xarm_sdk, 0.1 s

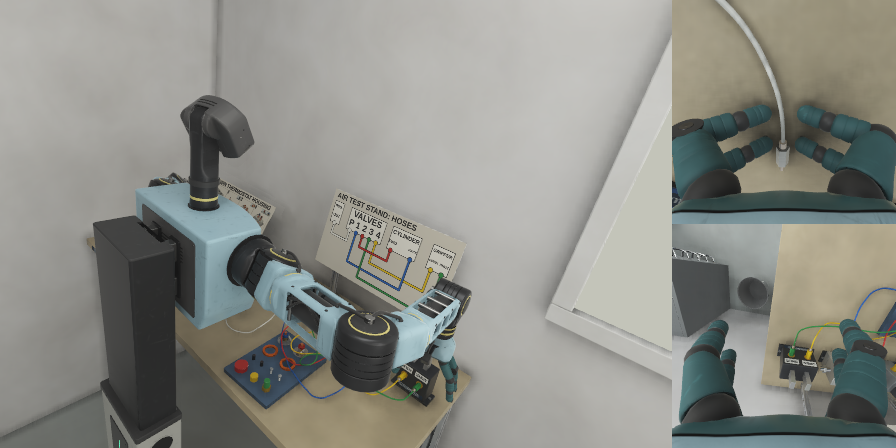R 324 -507 218, -1 0 -100, -21 98 0, 112, tips 19 -66 131, 19 66 131, -19 66 131, -19 -66 131. L 281 207 -6, 0 0 -100, -54 84 0, 22, tips 19 19 109, 19 -19 109, -19 -19 109, -19 19 109. Base. Camera -380 -732 856, 72 57 -39, 66 -73 15
right.set_servo_cartesian([323.7, -506.9, 218.1, 179.8, -0.3, -167.9])
right.set_gripper_position(850)
right.move_thumb(18.6, -66.0, 131.0)
right.move_index(18.6, 65.9, 131.0)
right.move_middle(-18.6, 65.9, 131.2)
right.move_ring(-18.6, -65.9, 131.2)
left.set_servo_cartesian([280.9, 206.8, -5.9, 179.8, -0.1, -147.6])
left.set_gripper_position(165)
left.move_thumb(18.6, 19.0, 109.1)
left.move_index(18.6, -18.8, 109.4)
left.move_middle(-18.6, -19.1, 109.4)
left.move_ring(-18.6, 19.1, 109.2)
base.move(0.0, 0.0, 0.0)

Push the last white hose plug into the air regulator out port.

right.set_servo_cartesian([323.8, -506.9, 218.0, 179.8, -0.3, -167.9])
right.set_gripper_position(846)
right.move_thumb(18.6, -66.0, 130.7)
right.move_index(18.6, 65.8, 131.1)
right.move_middle(-18.6, 65.8, 131.3)
right.move_ring(-18.6, -65.6, 131.3)
left.set_servo_cartesian([280.4, 207.2, -8.4, 179.9, -0.1, -147.6])
left.set_gripper_position(167)
left.move_thumb(18.6, 19.5, 109.2)
left.move_index(18.6, -19.0, 109.2)
left.move_middle(-18.6, -19.3, 109.3)
left.move_ring(-18.6, 19.1, 108.8)
